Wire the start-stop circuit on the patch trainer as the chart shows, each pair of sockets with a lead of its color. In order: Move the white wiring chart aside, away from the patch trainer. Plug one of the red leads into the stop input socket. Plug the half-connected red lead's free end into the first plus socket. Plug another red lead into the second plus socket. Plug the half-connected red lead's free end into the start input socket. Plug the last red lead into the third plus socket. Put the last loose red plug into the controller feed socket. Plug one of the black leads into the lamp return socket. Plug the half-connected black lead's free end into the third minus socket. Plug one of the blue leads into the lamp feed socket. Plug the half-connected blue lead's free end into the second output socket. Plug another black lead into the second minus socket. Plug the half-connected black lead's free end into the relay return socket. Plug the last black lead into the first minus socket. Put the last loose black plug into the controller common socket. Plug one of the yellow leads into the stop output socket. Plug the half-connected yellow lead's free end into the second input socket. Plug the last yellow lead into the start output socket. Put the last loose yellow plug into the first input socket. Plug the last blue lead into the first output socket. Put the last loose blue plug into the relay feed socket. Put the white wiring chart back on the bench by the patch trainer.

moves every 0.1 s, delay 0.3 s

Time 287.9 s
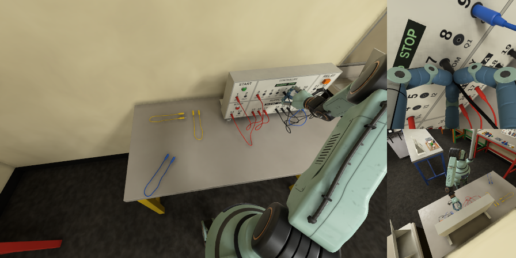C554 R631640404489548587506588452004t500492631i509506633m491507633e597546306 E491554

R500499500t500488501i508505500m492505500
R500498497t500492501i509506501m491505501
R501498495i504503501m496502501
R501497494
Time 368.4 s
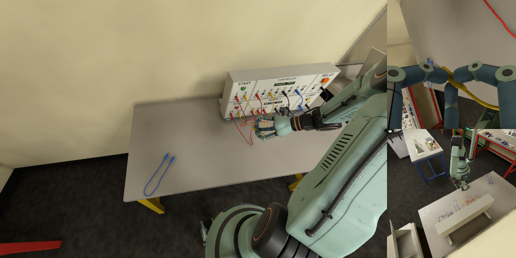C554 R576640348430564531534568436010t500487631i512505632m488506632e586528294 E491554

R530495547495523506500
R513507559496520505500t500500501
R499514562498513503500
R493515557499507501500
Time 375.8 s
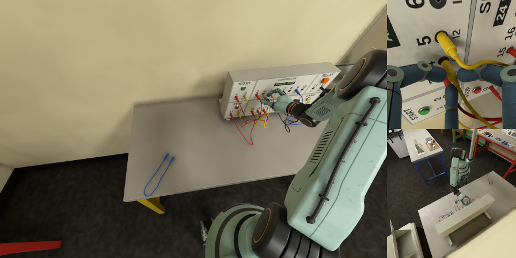C554 R599639400461536584458575448015t500486633i514508633m486509632e592545309 E491554

Rt500503497i495497497m505497497
R500500502t500503497i494496497m505496497
R501498506i496497498m504497498
R500498508
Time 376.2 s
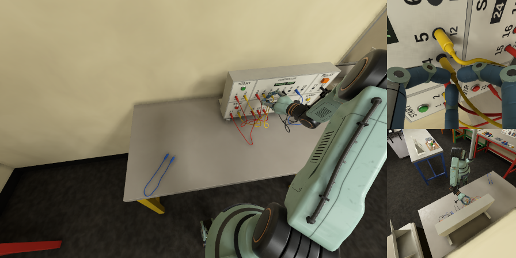C554 R599640399460536584458575449012t500489633i514508632m486508632e593545308 E491554

R500498508i498498499m502499499
R500498509i498498499m502499499
R500498509
R499498509i498498500
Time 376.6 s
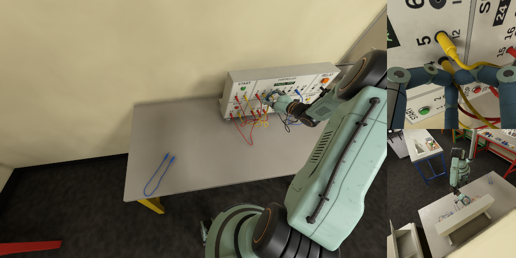C554 R599639401460536584458575448006t500492630i510507630m489506630e592546309 E491554

R498499508
R497501507
R498501503
R499500501
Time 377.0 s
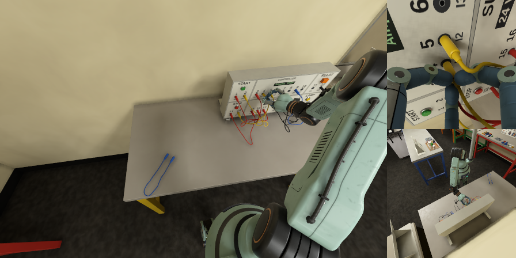C554 R600638402460536584458575448006t500493630i510507630m489507630e592546309 E491554

R500500501
Rt500501500
hold
hold
Rt500500499
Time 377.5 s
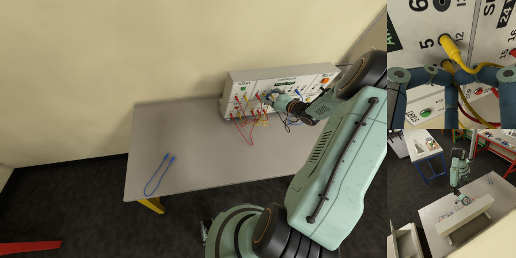C554 R600639402460536584458575448005t500492631i510506630m489506630e592546309 E491554

R500499501t500495501i502501501m499501501
Rt500490502i506503502m495503502
Rt500489502i507504502m494504502
R499500500i507503502
Ri505502501
R500500500i504502501
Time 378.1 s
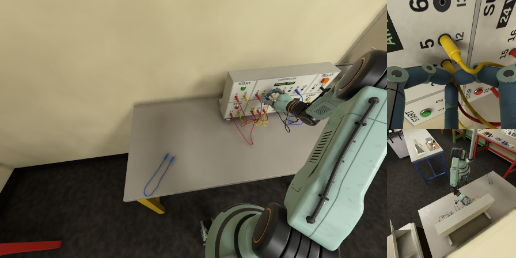C554 R600639402460536584458575448010t500488632i511507631m488507631e592546309 E491554

hold
hold
Ri501500500
R501500498
R501499496i500500499
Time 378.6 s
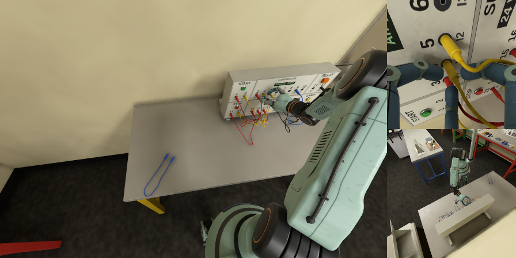C554 R600639402460536584458575448025t500480633i519511633m483510633e592546309 E491554

R502498495i499500500
R503497493i499500500
R506495490i499499500
R508492488i499499500
R509490484499501500500
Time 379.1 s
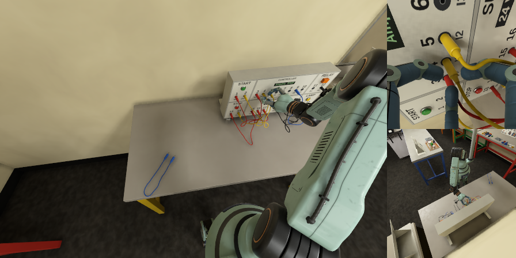C554 R600638400460536584458575448025t500480633i519511633m483510633e592545308 E491554

R509488479498503501500
R508485469496507502500
R503480457492510503500
R487479452488511503500
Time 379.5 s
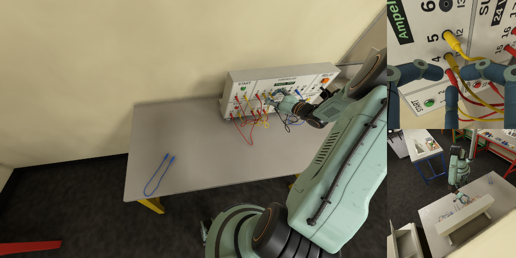C554 R603635395461537584458575448024t500480633i518510633m483510633e593541304 E491554

R462484455485508503500
R443489462484506503500
R433493469483504503500
R431497474484502501500
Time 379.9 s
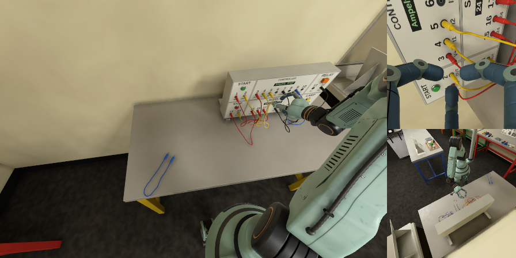C554 R603628378471544585448567447024t500480633i517510633m483510633e587527292 E491554

R431499476485500499500
R430501477485499498500
R429504478486499498500
R430508479487498497500
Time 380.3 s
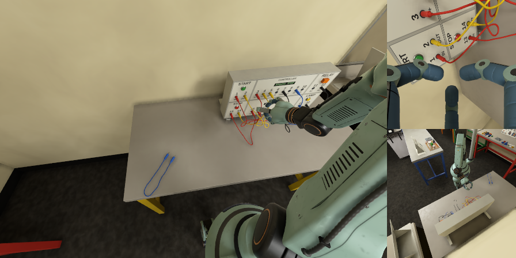C554 R577625363475562574442552437023t500480633i517510633m483510633e566513278 E491554

R431511479487497495500
R431514479488497494500
R431517479489497493500
R430522479490497491500
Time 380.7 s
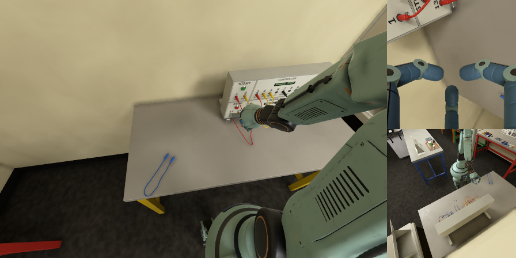C554 R547627353478577560444540428023t500480633i517510633m483510633e552508267 E491554

R431525479492497489500
R433528480494498489500
R433530480497498488500
R434531479499499488500
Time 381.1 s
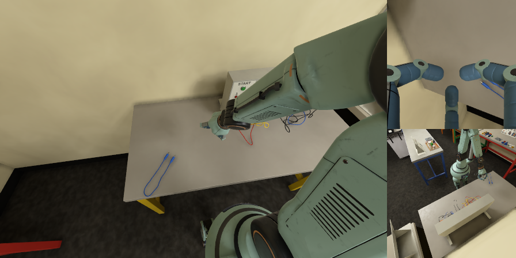C554 R517634344486588546451534420023t500480633i517510633m483510633e543508268 E491554

R436532479502500488500
R438533480504500489500
R438535481506500491500
R444538484507501493500
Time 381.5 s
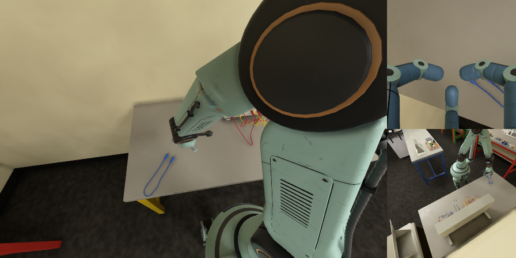C554 R489647335503591541459538417023t500480633i517510633m483510633e522516278 E491554

R455540489506503494500
R471538497505504495500
R489531504504504497500
R500520506502503498500
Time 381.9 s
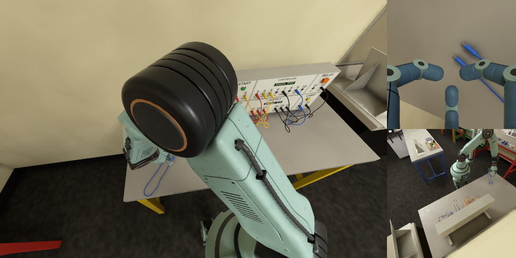C554 R464662327517586548465551421023t500480633i517510633m483510633e493533279 E491554

R502508503
hold
hold
hold
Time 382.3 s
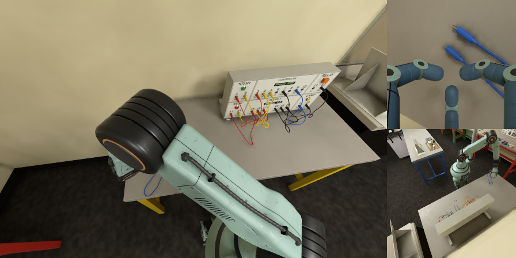C554 R457675328526582551464557426023t500480633i517510633m483510633e480548281 E491554

R506509509500506500500
R511517516500511501500
R511520516500513501500
R508519513501513500500
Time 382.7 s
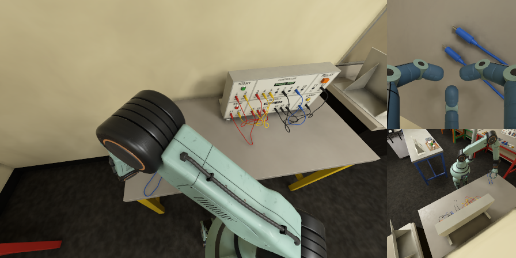C554 R457676328526582551464557426023t500480633i517510633m483510633e480548281 E491554

R505517508501513500500
R503515504500512500500
R501512503500507500500
R501510502
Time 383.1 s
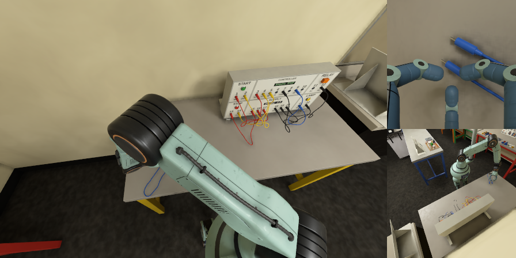C554 R461684334534582546451557435023t500480633i517510633m483510633e478556287 E491554

R500505500500494500500
R500502500500488500500
R500502500500486500500i500501500
R500502500500486500500
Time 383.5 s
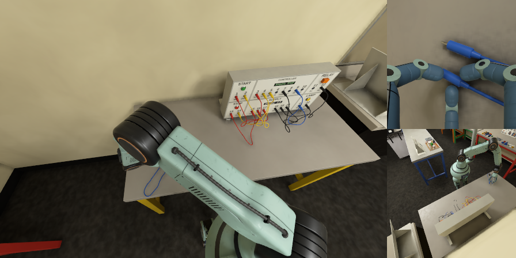C554 R462689335539582542444558441023t500480633i517510633m483510633e477563290 E491554

R500502501500486500500
R500502501500486500500
R500503501500491500500m500502501
R501504500i501502502m500503501
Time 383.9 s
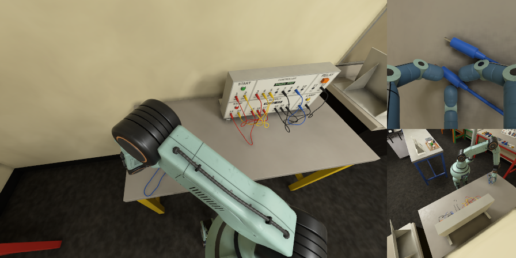C554 R462689335531582548455557431022t500480633i517509632m483509632e477560289 E491554

Ri501503502
R501504500501499500500
Rm500504501
R500504501i502504502
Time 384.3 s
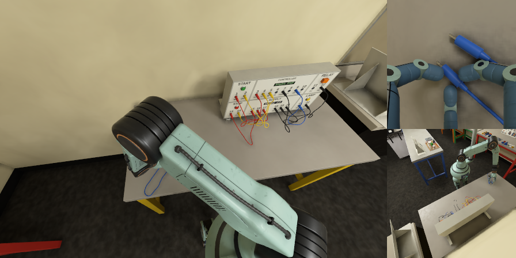C554 R461689336525582551464557426022t500480633i516508632m483508632e478558289 E491554

Rm500505501
R501504500501500500500i502505503m500505501
R501504500501501500500t500505500i497501502m505501501
Ri497499501m505499500
R501504500500500499500t500505500i496499500
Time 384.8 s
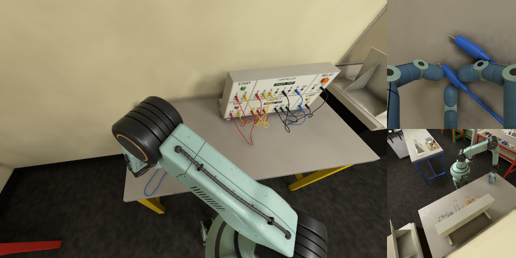C554 R461689336524582552464557426022t500480633i516508632m483508632e478558289 E491554

Rt500504500i495499500m505498500
Rt500504500i495499500m505499500
R501504501501500500500t500499500i495499500m502500500
Rt500500499i498500498m502500498
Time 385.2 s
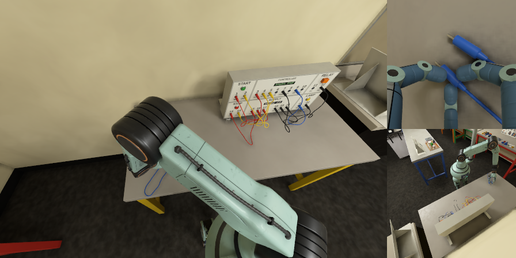C554 R461689335525582551463557426014t500485633i514506632m486507632e478559289 E491554

Rt500502498i496499497m505498497
R500503501m505499497
R501502501
R501500501
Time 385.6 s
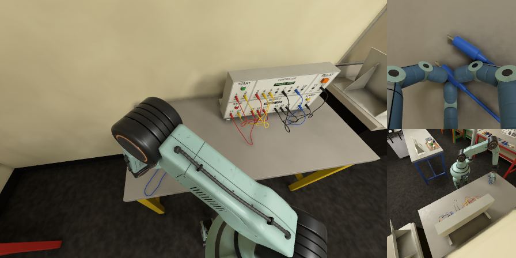C554 R462690335525582552463557427011t500486632i512505633m488505633e478559289 E491554

R501497501
R500494500t500501500i495500497
R500491500
R500489500m505499497
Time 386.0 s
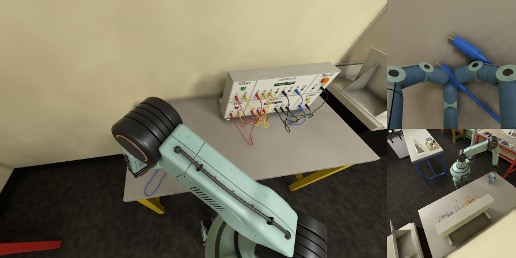C554 R462690335525582552463557427010t500487631i512505632m488505632e478559289 E491554

R500487500
R500487499
R500491500t500500501
R500497500i494500497
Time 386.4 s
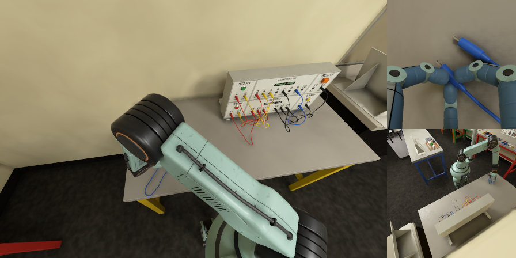C554 R462686336525582552463558427010t500488631i512505632m488505632e479556288 E491554

hold
Rm505500497
hold
R500498500t500501500i494499496m507499496
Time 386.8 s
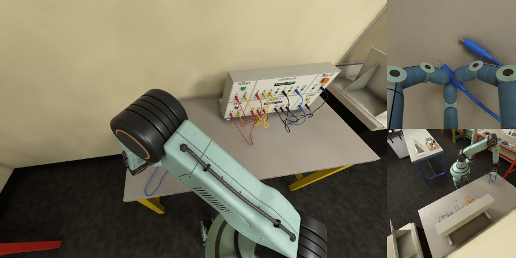C554 R462682336525582552463558427009t500488631i512505632m488505632e481553287 E491554

R502488500499499502500t500501499i493498495
R506478501498498503500m508498495
R519472502497498504500
R532471504496499504500
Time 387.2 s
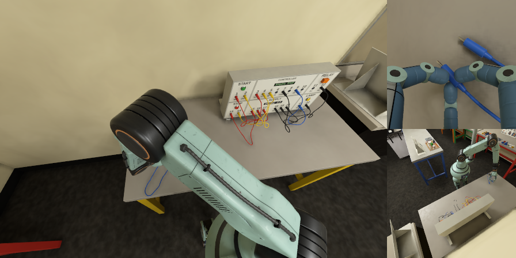C554 R462682336525582552463558427010t500488632i512506632m488506632e481553287 E491554

R545474505494500504500
R553479506493501504500m508499495
R557481507493502505500i492499495
R558483507493503506500
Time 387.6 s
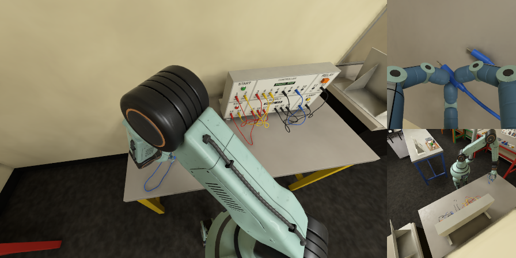C554 R469671336519585549462552424009t500489631i512506632m488506632e491540287 E491554

R559484507493504507500t500500501
R558485507494505508500
R558486507496506509500
R560486507497506510500
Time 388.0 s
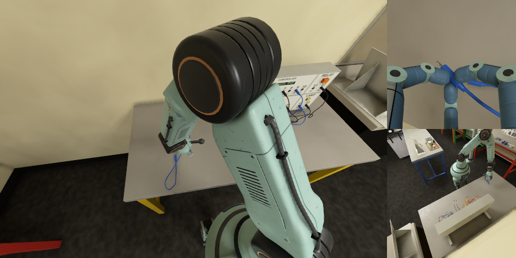C554 R493662339512591540456541420009t500489631i512506632m488506632e512526289 E491554

R560486506498507511500
R559487506500508511500
R563486506501508511500
R565486506502508512500
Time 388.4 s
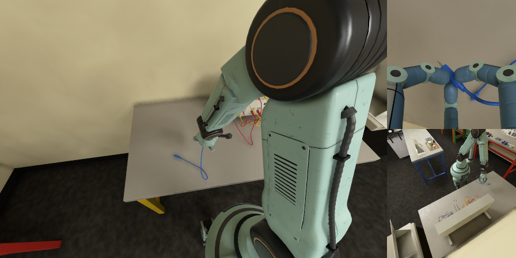C554 R519656341502595533445528421009t500489631i512506632m488506632e533518288 E491554

R566485506504508511500
R568485506505507511500
R567485506507506510500
R568485506508505509500t500499501
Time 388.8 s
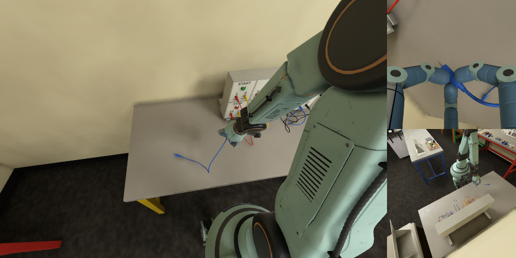C554 R544650344488593534432518429009t500489631i512506632m488506632e550514283 E491554

R567485506509503507500
R566485505509501506500
R567485506510500505500
R567485507511498504500
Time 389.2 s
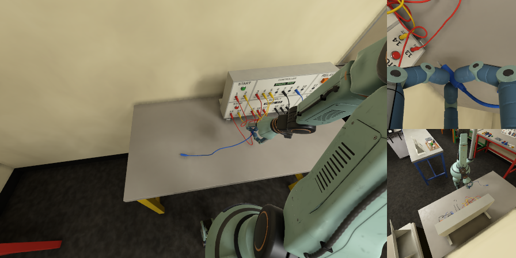C554 R573643347477586545424512436009t500489631i512506632m488506632e565514281 E491554

R566486508512496502500
R565487511512494500500
R565488516512491498500
R562490523511489496500m509499495
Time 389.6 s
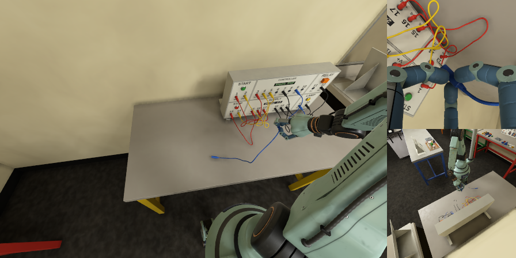C554 R602636350469576557423515438010t500488632i512506632m488506632e581518281 E491554

R556494534512487494500
R545500544512485492500
R528506552510484492500m508499495
R512511555509485493500
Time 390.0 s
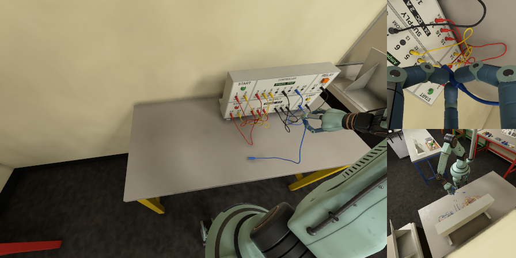C554 R629630356462567564432528432010t500488632i512506632m488506632e599529283 E491554

R500513551508488494500
R494512545506491494500
R493511541505493495500i491500495
R493510537506494495500
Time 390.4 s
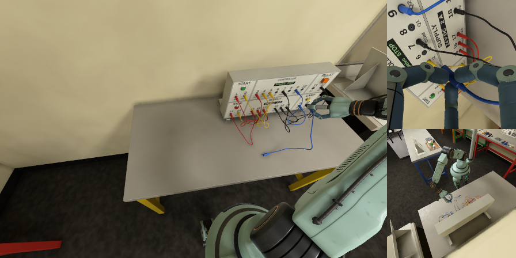C554 R643632377453562563454544423010t500488632i512506632m488507632e611548294 E491554

R493510533505495496500
R494507526504497497500
R496504515503499498500
hold
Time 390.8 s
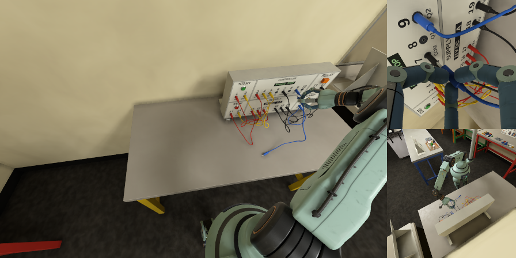C554 R641637394450561562468553422010t500488632i512506632m488507632e613563304 E491554

hold
hold
hold
hold
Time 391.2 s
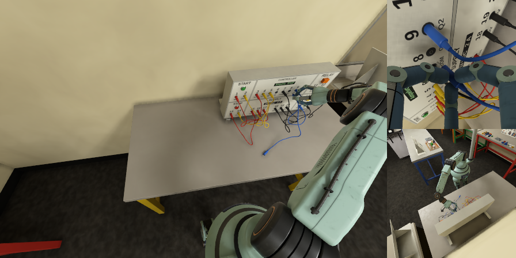C554 R640639401450560562472557423010t500488632i512506632m488507632e612568307 E491554

R500500501
R500501506496499499500
R499501510493499499500
R499501511494500499500
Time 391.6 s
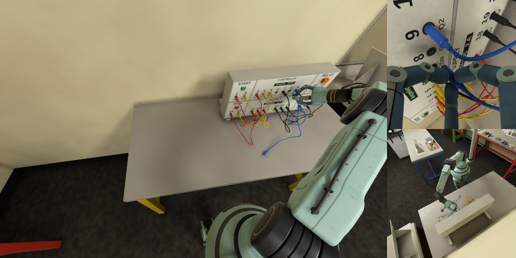C554 R640639401450560563472557423010t500488632i512506632m488507632e612568307 E491554

R499501509
R498500506500500500500t500503498i493497496m507496496
R498500505
R499500505
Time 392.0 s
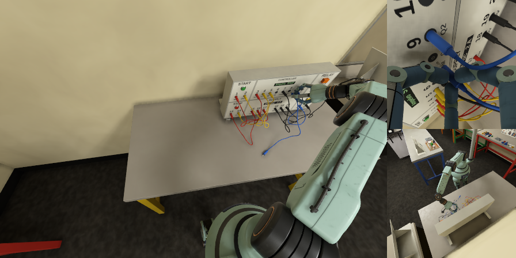C554 R640640404450565558473552419010t500488632i512506632m488507632e612573310 E491554

R499500505501500500500
R500500503506503501500
R500500502512507502500
R500500501514509502500t500501500
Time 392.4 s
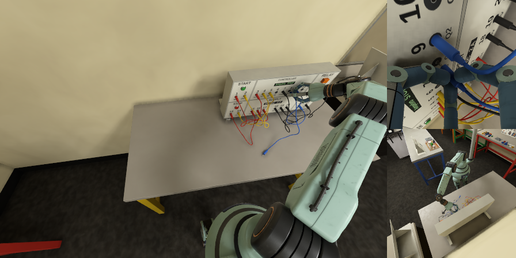C554 R639640407450565557473552419009t500489630i512506633m488506632e611575311 E491554

R500500501514509502500t500501500i492497496
R500501501514509502500m508497496
R500501501513509502500
R500500501508506501500
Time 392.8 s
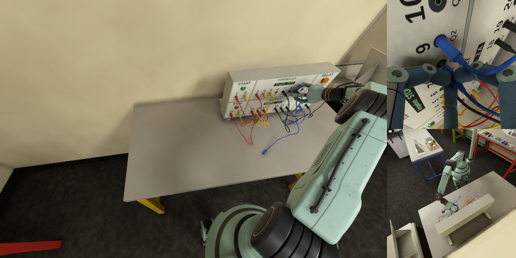C554 R639639408454555570466562429008t500491630i512506632m488506632e611569309 E491554

Rt500501500
Rm508497495
hold
Ri491497495
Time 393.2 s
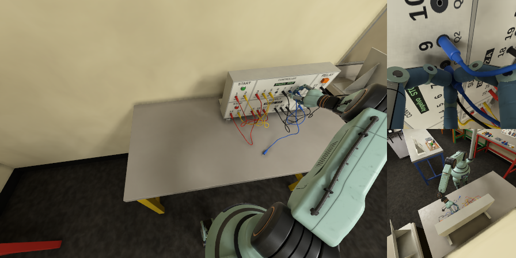C554 R639639408462541583457572445007t500491630i512505633m488505633e610564308 E491554

hold
Rt500501499i490496494m510496494
R500500502t500505496i485493489m515493489
R500501503t500509493i480491484m520490484
R500500505t500509494
R499500507
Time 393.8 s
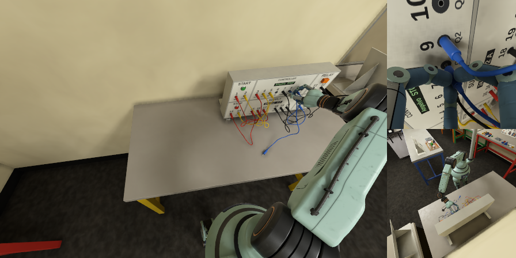C554 R639639408462541583457572445007t500492630i512505633m488505633e610564307 E491554

R500500504t500504497i484493488m516492488
R500500501t500496502i494498495m506497495
R500500499t500490505i501502499m499502499
R501500498t500489505i503504499m497503499
